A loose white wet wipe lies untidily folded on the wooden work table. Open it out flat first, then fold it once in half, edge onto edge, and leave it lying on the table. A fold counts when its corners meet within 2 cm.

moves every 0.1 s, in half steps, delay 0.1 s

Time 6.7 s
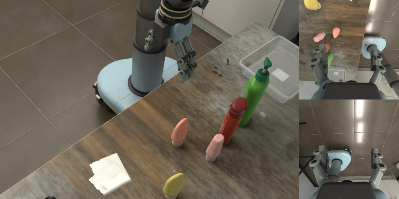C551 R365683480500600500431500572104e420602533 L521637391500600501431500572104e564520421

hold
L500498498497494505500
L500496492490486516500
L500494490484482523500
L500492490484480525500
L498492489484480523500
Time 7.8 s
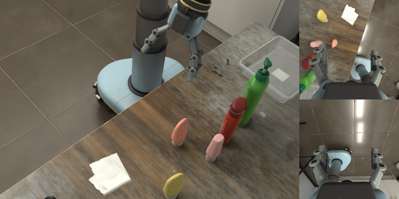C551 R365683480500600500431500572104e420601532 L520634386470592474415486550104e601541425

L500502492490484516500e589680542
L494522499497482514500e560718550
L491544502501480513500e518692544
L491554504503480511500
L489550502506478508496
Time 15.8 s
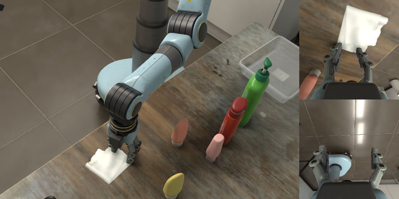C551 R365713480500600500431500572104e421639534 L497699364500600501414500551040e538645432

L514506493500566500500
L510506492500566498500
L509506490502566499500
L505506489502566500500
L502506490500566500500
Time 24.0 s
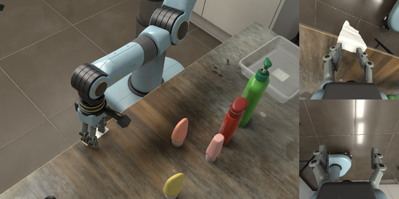C551 R365713480500600500431500572104e421639534 L477699377501600498547501588040e526649440

hold
hold
hold
hold
hold
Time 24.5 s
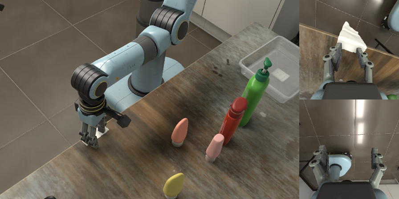C551 R365713480500600500431500572104e421639534 L477699377501600498547501588040e526649440

hold
hold
hold
hold
hold
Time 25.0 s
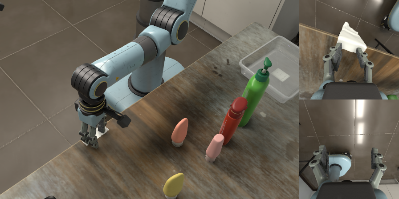C551 R365713480500600500431500572104e421639534 L477699377501600498547501588040e526649440

hold
hold
hold
hold
hold
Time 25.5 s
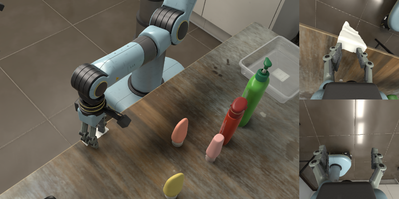C551 R365713480500600500431500572104e421639534 L477699377501600498547501588040e526649440

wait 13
L513506491
L526506478
L535506467
L537506466
L535506465
L537506466
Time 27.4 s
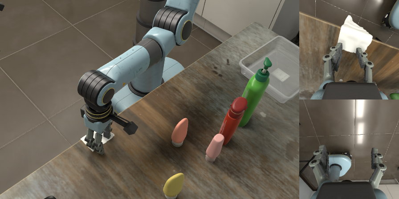C551 R365713480500600500431500572104e421639534 L483699370501600499547501588039e529646435

L537506468
L537506468500500500500
L535506467
L535506465
L535506465
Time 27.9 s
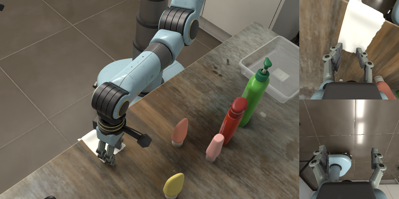C551 R365713480500600500431500572104e421639534 L491699362500600499547500588039e532641430

L537506466
L537506468
L534506469
L523506481
L510506492
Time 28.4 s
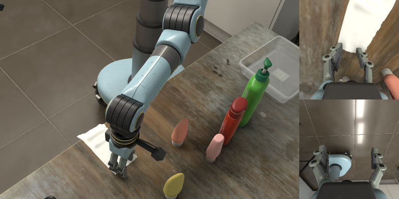C551 R365713480500600500431500572104e421639534 L499699354500600499547500588039e533635425

hold
hold
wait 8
L502496500
L501480502500496498507
L492454517500472500500
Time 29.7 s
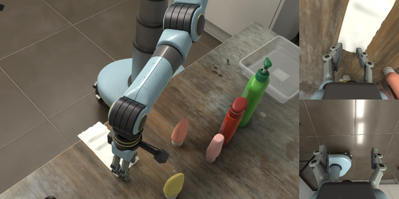C551 R365713480500600500431500572104e421639534 L499699353501600499547500588040e534635425

L482436533500446500515
L481448535500418498500
L488470526500398498522
L493486521500388498500
L495490521500388500518
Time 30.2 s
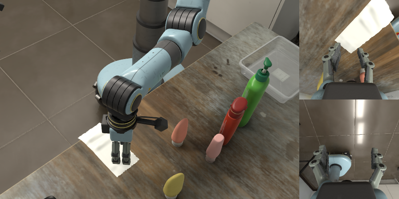C551 R365713480500600500431500572104e421639534 L496688360502600499485501599058e536640428

L495488521500388500500
L495490521500388500509
L495490521500388500500
L495492521500388500508
L495492519500388500500
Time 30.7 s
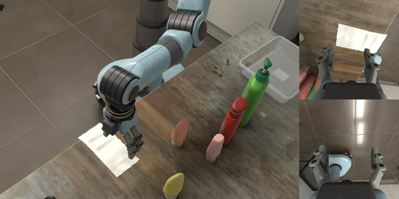C551 R365713480500600500431500572104e421639534 L495685365501600500408501540079e537644431

L496494517500388500505
L496494516500388500500
L498496516500388500504
L499496514500388500500
L499498512500388500503
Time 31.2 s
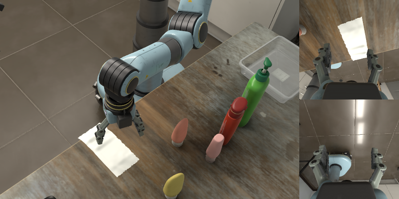C551 R365713480500600500431500572104e421639534 L494684369500600501417500444092e539646432

L497498512500388500500
L497500512500388500504
L497500512500390500500
L500500510500390498504
L500498510500388498500
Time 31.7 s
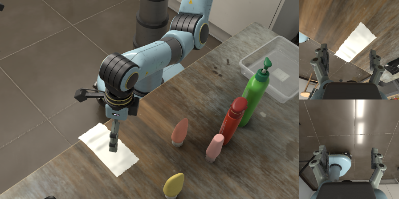C551 R365713480500600500431500572104e421639534 L493684372499600500503500400101e540648434

L500498510500396500500
L500498508500434500500
L501500504500474500500
hold
L500500500
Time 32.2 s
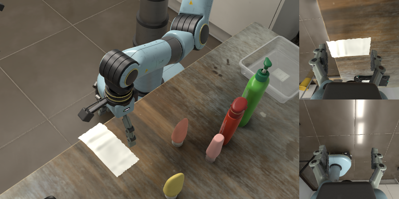C551 R365713480500600500431500572104e421639534 L493684374499600500560500420104e540649435

L500504500
L501530504
L504558509
L503568511
L502562509
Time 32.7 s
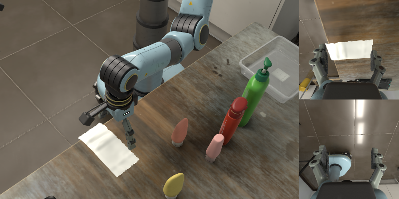C551 R365713480500600500431500572104e421639534 L493692375499600500559501419104e541652437

L501544504
L501532502
L502520500
L500516502
L500508500
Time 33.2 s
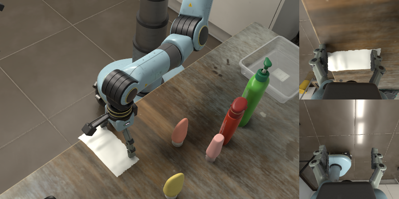C551 R365713480500600500431500572104e421639534 L493702375499600500559500419104e541654439

hold
hold
hold
L514506491502514500500
L529506482502526500500
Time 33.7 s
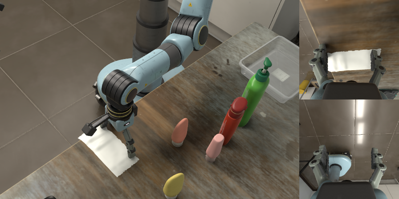C551 R365713480500600500431500572104e421639534 L493702375499600499559500419104e542654439

L534506477502536500500
L529506482502542500500
L522506487502548500500
L514506491500552500500
L510506492500554500500
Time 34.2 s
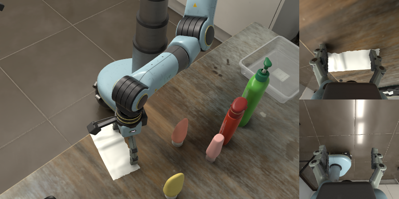C551 R365713480500600500431500572104e421639534 L499702371498600500526500404102e546652436

L508506494500554498500
L506506493500554498500
L503506495502556500500
L503506495502556500500
L499506494500556500500
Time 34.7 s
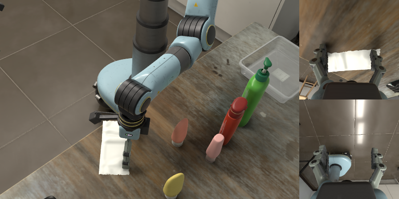C551 R365713480500600500431500572104e421639534 L501702369498600500478500402103e545651435

L497506495500556498500
L495506497502554499500
L495506497502554500500
L494506499502554500500
L491506504500548498500
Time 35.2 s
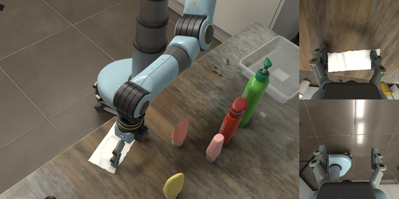C551 R365713480500600500431500572104e421639534 L500702367499600501436500423103e543649434

L486506509500540498500
L479506520500524500500
L473506528502510500500
L469506536
L469506536
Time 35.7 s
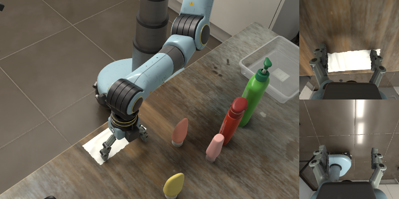C551 R365713480500600500431500572104e421639534 L495702371499600501420500441103e540651437

L469506536
L469506536
L469506536
L471506534
L480506524
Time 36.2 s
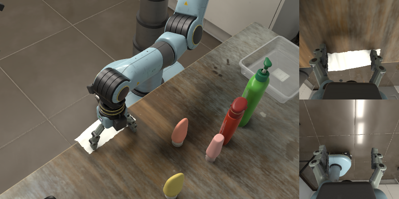C551 R365713480500600500431500572104e421639534 L487702379499600501420499440103e536654442

hold
hold
hold
hold
hold
